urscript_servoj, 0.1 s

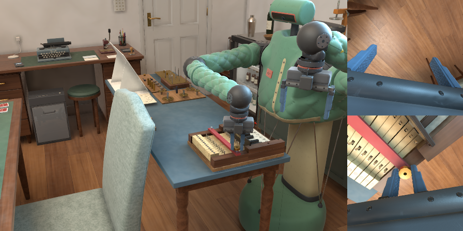R joints 92 -16 -87 74 -90 92 -150, 627 448 903, 0 0 -100, -87 50 0, 24. L joints 148 82 -121 91 97 -116 49, 597 752 1165, 0 0 -100, -64 77 0, 110. Torso joints 527. Camera 1269 1499 1557, -31 -86 -39, -94 35 -2
servoj([1.6003, -0.2760, -1.5171, 1.2913, -1.5623, 1.6116, -2.6232]) # right
rq_move(199) # right
servoj([2.5883, 1.4353, -2.1123, 1.5943, 1.6995, -2.0252, 0.8485]) # left
rq_move(0) # left
set_torso([0.527])

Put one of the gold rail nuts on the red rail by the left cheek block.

servoj([1.5968, -0.2772, -1.5213, 1.2888, -1.5649, 1.6084, -2.6245]) # right
rq_move(255) # right
